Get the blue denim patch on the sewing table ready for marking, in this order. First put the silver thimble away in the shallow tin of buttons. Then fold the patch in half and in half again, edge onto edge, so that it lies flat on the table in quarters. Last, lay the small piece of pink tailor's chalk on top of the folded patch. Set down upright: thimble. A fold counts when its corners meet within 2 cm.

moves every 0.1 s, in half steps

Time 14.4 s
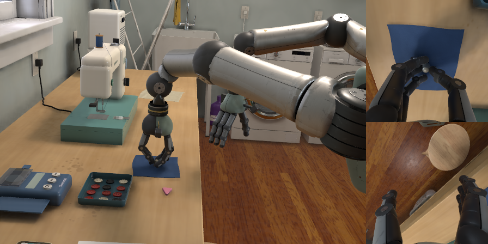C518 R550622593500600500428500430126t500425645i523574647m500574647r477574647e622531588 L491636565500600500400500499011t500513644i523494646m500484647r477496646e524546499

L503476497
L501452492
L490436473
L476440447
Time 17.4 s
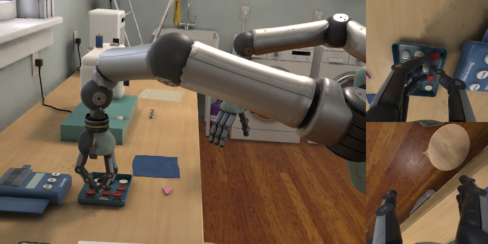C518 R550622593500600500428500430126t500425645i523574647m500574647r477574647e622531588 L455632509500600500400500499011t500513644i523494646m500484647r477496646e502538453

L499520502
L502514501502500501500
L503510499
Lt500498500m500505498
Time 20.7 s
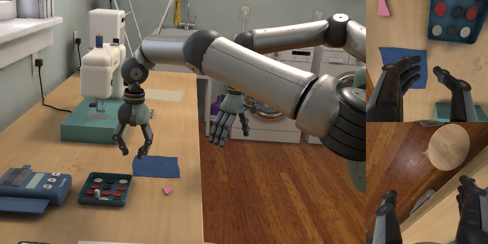C518 R550622593500600500428500430126t500425645i523574647m500574647r477574647e622531588 L475624553501600500400501499025t500522645i523479646m500479647r477480647e520540493

L537530572e569556583
L525546545
L512554515
L501548498
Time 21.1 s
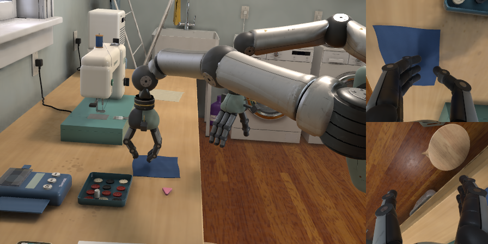C518 R550622593500600500428500430126t500425645i523574647m500574647r477574647e622531588 L481634565500600500400500499025t500522645i523479646m500479647r477480647e529550505

L499532496
L504516495
hold
hold
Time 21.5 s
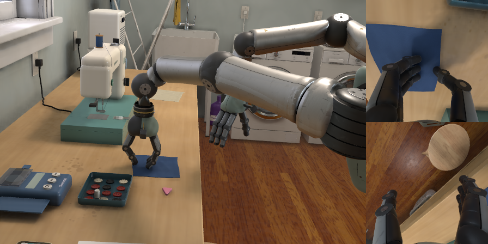C518 R550622593500600500428500430126t500425645i523574647m500574647r477574647e622531588 L480638565500600500400500499025t500522644i523480646m500479646r477480647e529553505

L504504495
Lt500500501i500501500m500501500r500502500
Lt500496500i500504500m500505500r500505500
L504506495
Lt500496500i500504500m500505500r500505500
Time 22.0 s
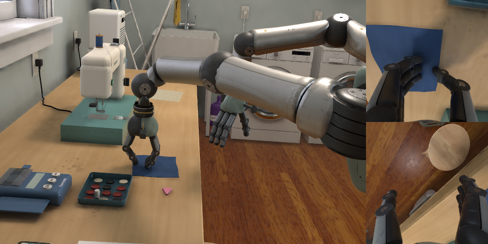C518 R550622593500600500428500430126t500425645i523574647m500574647r477574647e622531588 L480638565500600500400500499018t500519644i523483646m500483646r477484647e529553505

Lt500496500i500504500m500505500r500505500
Li500504500m500505500r500505500
Lt500497501i500504500m500505500r500505500
Lt500497501i500504500m500505500r500505500
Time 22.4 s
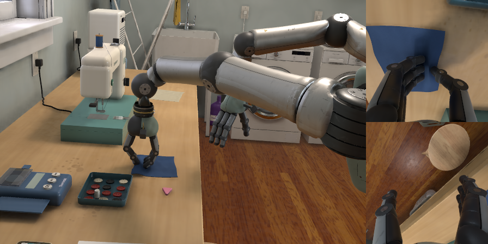C518 R550622593500600500428500430126t500425645i523574647m500574647r477574647e622531588 L480638565500600500400500499010t500516645i523487646m500488647r477489647e529553505

Lt500496500i500504500m500505500r500505500
L506506494498500499500t500496500i500504500m500505500r500505500
Lt500496500i500504500m500505500r500505500
Lt500496500i500504500m500505500r500505500
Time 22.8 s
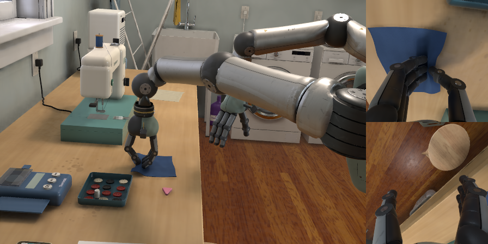C518 R550622593500600500428500430126t500425645i523574647m500574647r477574647e622531588 L480638565500600500400500499001t500512644i523492646m500493647r477495647e530553505

Lt500496500i500504500m500505500r500505500
L504508493t500498500i500505500m500506500r500504500
Lt500501500i500505500m500501499
L504508493i500505500m500501499
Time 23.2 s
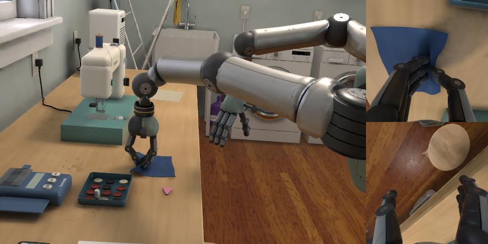C518 R550622593500600500428500430126t500425645i523574647m500574647r477574647e622531588 L480637565500600500400500499000t500512645i523497647m500495647r477499647e530553505

L502506494t500496498i500501499m500504498r500502499
Lt500491497i500502498m500507498r500504498
L504506493t500487495i500504497m500509497r500506497
Lt500487495
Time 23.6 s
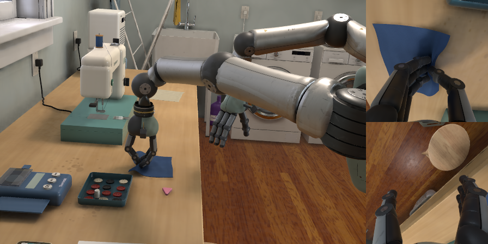C518 R550622593500600500428500430126t500425645i523574647m500574647r477574647e622531588 L480638565500600500400500499000t500511645i523499645m500494647r477503645e530553505

hold
hold
hold
L506486494
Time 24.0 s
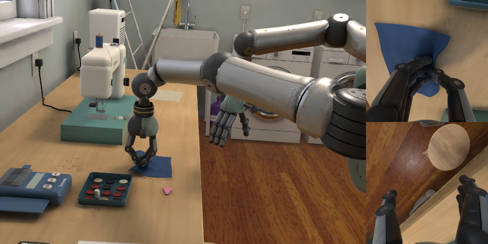C518 R550622593500600500428500430126t500425645i523574647m500574647r477574647e622531588 L480638565500600500400500499000t500511645i523501644m500494647r477504644e530553505

L510472491
L516454491
L525448488m500511496
L539456490
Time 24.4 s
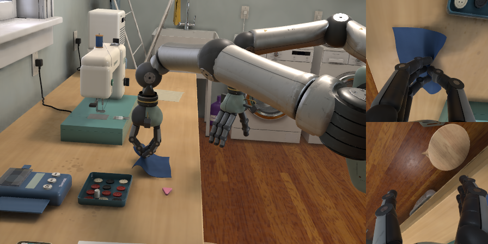C518 R550622593500600500428500430126t500425645i523574647m500574647r477574647e622531588 L483628564500600500400500499000t500509644i523501644m500493648r477505644e527545502

L552474490501500498500
L558496492
L551516492r500501500
L540526495
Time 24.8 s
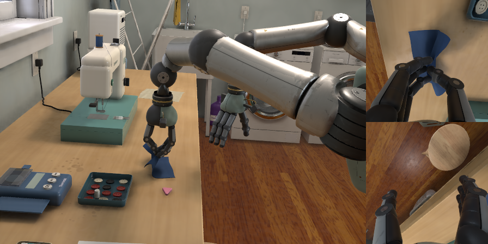C518 R550622593500600500428500430126t500425645i523574647m500574647r477574647e622531588 L495629563500600500400500499000t500509644i523501644m500493648r477505644e521539494

L527526496500500500500
L516516497
hold
hold
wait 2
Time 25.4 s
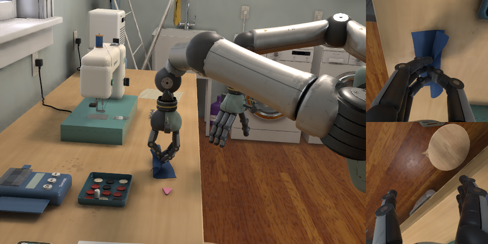C518 R550622593500600500428500430126t500425645i523574647m500574647r477574647e622531588 L497632563500600500400500499000t500509644i523502644m500493648r477506644e520541493

L501500496
L499500496
hold
L501498496
hold
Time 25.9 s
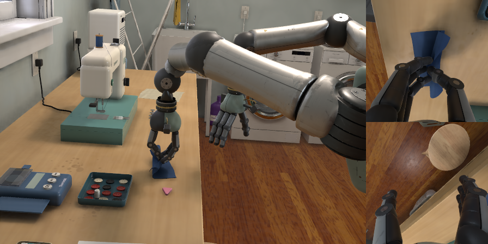C518 R550622593500600500428500430126t500425645i523574647m500574647r477574647e622531588 L497632562500600500400500499000t500509644i523502644m500493648r477506644e520541493

hold
L503498499500496500500
L504498501500492500500
L504498501499488502500
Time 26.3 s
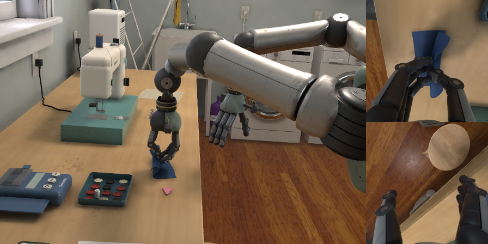C518 R550622593500600500428500430126t500425645i523574647m500574647r477574647e622531588 L497632563500600500400500495000t500509644i523502644m500493648r477506644e520541493

L504498501499484502500
L504498501500486500500
L502498501500490500500
hold
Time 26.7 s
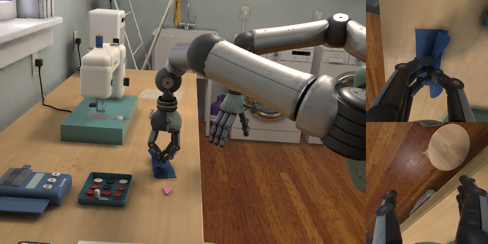C518 R550622593500600500428500430126t500425645i523574647m500574647r477574647e622531588 L497632563500600500401500486000t500509644i523502644m500493648r477506644e520542494

hold
L503498499500498500500
L504498501500494500500t500492496i500498501m500509496r500497500
L504496501500490500500t500502498i500488502m500498498r500486502
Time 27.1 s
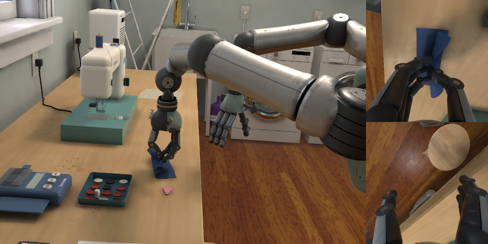C518 R550622593500600500428500430126t500425645i523574647m500574647r477574647e622531588 L497632564500600500401500483000t500509644i523500644m500493648r477504644e521542495

Lt500512500i500485502m500488499r500480502
L503496499t500515501i500481502m500487499r500477502
L503494499i500485501m500487500
Lr500490501
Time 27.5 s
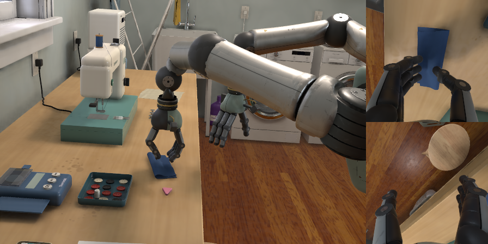C518 R550622593500600500428500430126t500425645i523574647m500574647r477574647e622531588 L497631564500600500402500481022t500521645i523482646m500481647r477482646e521542495

L501496496
L501498496m500499500
hold
Lr500499500
L503496497
L507480498500502500500e508484503
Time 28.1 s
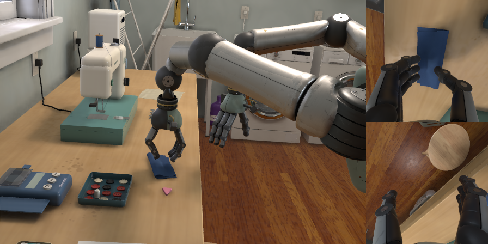C518 R550622593500600500428500430126t500425645i523574647m500574647r477574647e622531588 L497631564500600500402500481029t500524645i523478646m500477647r477478647e521542495

L508464496502508501500e507468498
L505466491502526501500e506468496
L501480485500544500500
L494490485500554500500
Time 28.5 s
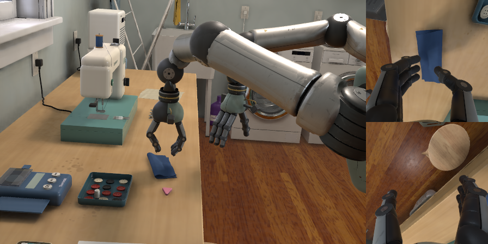C518 R550622593500600500428500430126t500425645i523574647m500574647r477574647e622531588 L498625563500600500400500495029t500524645i523478646m500477647r477478647e521534492

L492496487500558500500
L493498485500560500500
L493498485500562500500
L493496485500560500500
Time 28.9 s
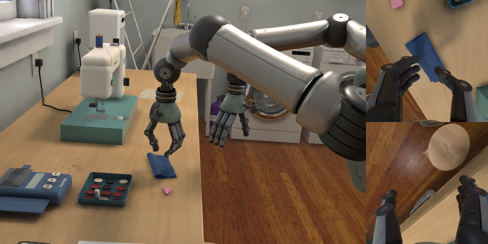C518 R550622593500600500428500430126t500425645i523574647m500574647r477574647e622531588 L496624560500600500410500544029t500524645i523478646m500477647r477478647e521531490

L493498485500562500500e496502494
L493498485502562501500e490508492
L493500485502562501500e492506493
L493500485500560500500e495506496
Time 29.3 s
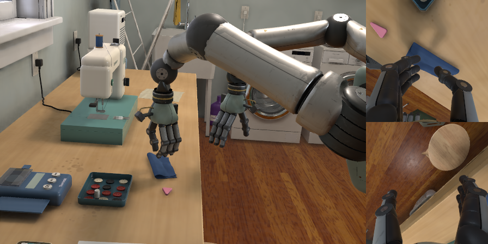C518 R550622593500600500428500430126t500425645i523574647m500574647r477574647e622531588 L493624557500600500440500580029t500524645i523478646m500477647r477478647e519530487

L492500487500558500500e495508496
L494504487500554500500e496508499
L494510487499548502500e494514498
L497518490499532502500
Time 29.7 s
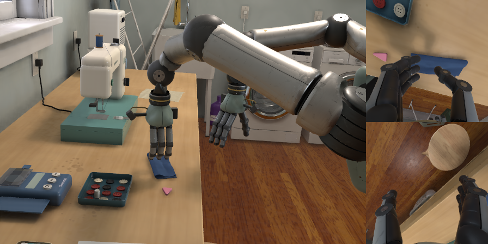C518 R550622593500600500428500430126t500425645i523574647m500574647r477574647e622531588 L491626555500600500478500597029t500524645i523478646m500477647r477478647e517531486

L499524496500514500500
L503516499
hold
hold
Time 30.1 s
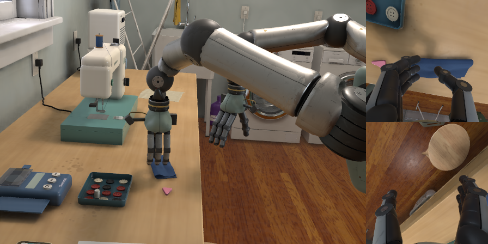C518 R550622593500600500428500430126t500425645i523574647m500574647r477574647e622531588 L491629554500600500484500599029t500524645i523478646m500477647r477478647e517533486

hold
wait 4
L503506499500496500500
L501516496500492500500
L501528496
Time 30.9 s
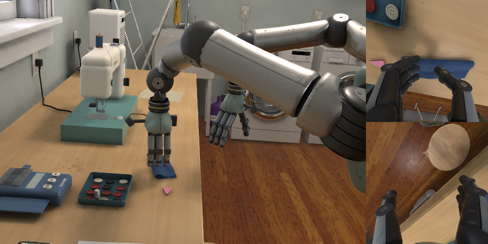C518 R550622593500600500428500430126t500425645i523574647m500574647r477574647e622531588 L491631554500600500481500598029t500524645i523478646m500477647r477478647e516535486

L501534496502496501500
L503528499
L503520497
L503510499
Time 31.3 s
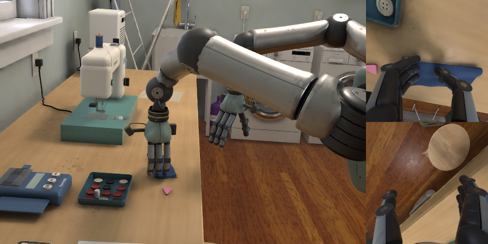C518 R550622593500600500428500430126t500425645i523574647m500574647r477574647e622531588 L491637554500600500479500598029t500524645i523478646m500478647r477478647e515538486

L503500499
L503490499
L502478501
L503462510
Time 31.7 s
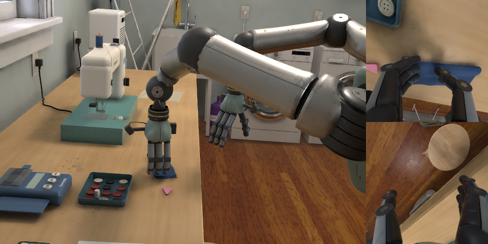C518 R550622593500600500428500430126t500425645i523574647m500574647r477574647e622531588 L491636554500600501479499598029t500524645i523478646m500478647r477478647e515537486

L505456523
L507470547
L508488568
L508496570
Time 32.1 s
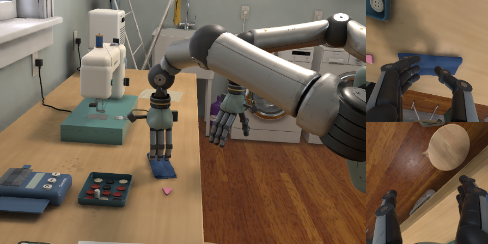C518 R550622593500600500428500430126t500425645i523574647m500574647r477574647e622531588 L492629564500600500479500598029t500524645i523478646m500478647r477478647e523538496

L507498560
L506496544
L507496530
L504496512
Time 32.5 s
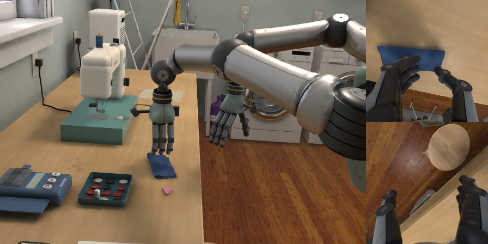C518 R550622593500600500428500430126t500425645i523574647m500574647r477574647e622531588 L493629575500600500479500598029t500524645i523478646m500478647r477478647e536546509

hold
R501498498
hold
hold
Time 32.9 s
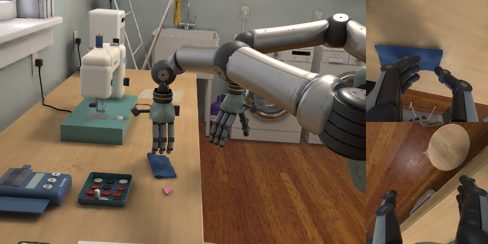C518 R550622593500600500428500430126t500425645i523574647m500574647r477574647e622531588 L493629576500600500479500598029t500524645i523478646m500478647r477478647e537547510

L503498497
L503506497
L504518495
L502528494
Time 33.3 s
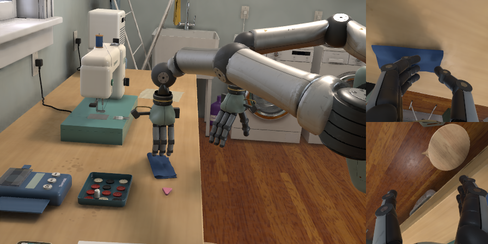C518 R550622593500600500428500430126t500425645i523574647m500574647r477574647e622531588 L493632576500600500479500598029t500524645i523478646m500478647r477478647e537548510

L502532494
L502530494
L502520494500500500500
L502512494
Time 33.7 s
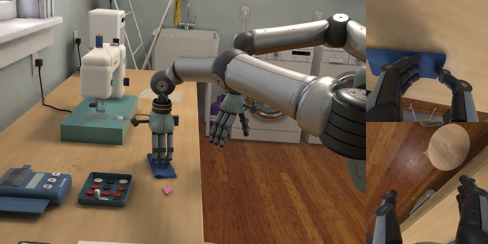C518 R550622593500600500428500430126t500425645i523574647m500574647r477574647e622531588 L493637576500600500479500598029t500524645i523478646m500478647r477478647e536551510

hold
hold
hold
L503506497
hold
